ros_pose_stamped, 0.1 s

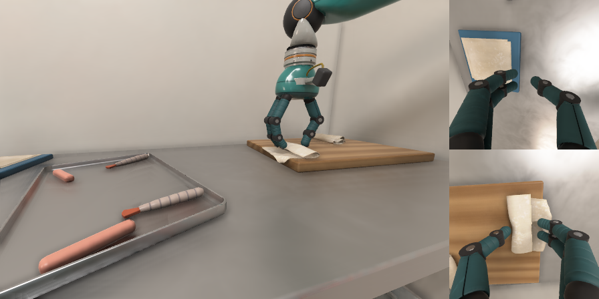R 498 -286 898, 0 0 -100, 9 100 0, 43, tips 0 -31 145, 12 30 146, -12 30 146. L 507 311 935, 21 0 -98, -98 1 -21, 21, tips 0 20 145, 12 -19 147, -12 -18 147. Base. Head -18 12. Camera 184 -29 958, 93 -30 -21, -31 -95 0
right_pose: {position: {x: 0.4981, y: -0.2862, z: 0.8977}, orientation: {x: -0.046, y: -0.999, z: -0.002, w: 0.001}}
right_gripper: {position: 0.0433}
right_thumb: {thumb_x: 0.0000, thumb_y: -0.0306, thumb_z: 0.1450}
right_index: {index_x: 0.0115, index_y: 0.0297, index_z: 0.1463}
right_middle: {middle_x: -0.0115, middle_y: 0.0298, middle_z: 0.1462}
left_pose: {position: {x: 0.5066, y: 0.3113, z: 0.9347}, orientation: {x: -0.698, y: 0.708, z: -0.075, w: 0.073}}
left_gripper: {position: 0.0208}
left_thumb: {thumb_x: 0.0000, thumb_y: 0.0195, thumb_z: 0.1454}
left_index: {index_x: 0.0115, index_y: -0.0186, index_z: 0.1469}
left_middle: {middle_x: -0.0115, middle_y: -0.0183, middle_z: 0.1469}
base: {forward: 0.0000, left: 0.0000, turn_left: 0.000}
head: {pan: -0.313, tilt: 0.209}

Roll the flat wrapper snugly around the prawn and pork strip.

right_pose: {position: {x: 0.4989, y: -0.2825, z: 0.9068}, orientation: {x: -0.055, y: -0.998, z: 0.012, w: 0.000}}
right_gripper: {position: 0.0434}
right_thumb: {thumb_x: 0.0000, thumb_y: -0.0308, thumb_z: 0.1450}
right_index: {index_x: 0.0115, index_y: 0.0298, index_z: 0.1463}
right_middle: {middle_x: -0.0115, middle_y: 0.0299, middle_z: 0.1461}
left_pose: {position: {x: 0.5067, y: 0.3113, z: 0.9347}, orientation: {x: -0.698, y: 0.708, z: -0.075, w: 0.073}}
left_gripper: {position: 0.0209}
left_thumb: {thumb_x: 0.0000, thumb_y: 0.0192, thumb_z: 0.1455}
left_index: {index_x: 0.0115, index_y: -0.0188, index_z: 0.1471}
left_middle: {middle_x: -0.0115, middle_y: -0.0184, middle_z: 0.1469}
base: {forward: 0.0001, left: -0.0001, turn_left: 0.000}
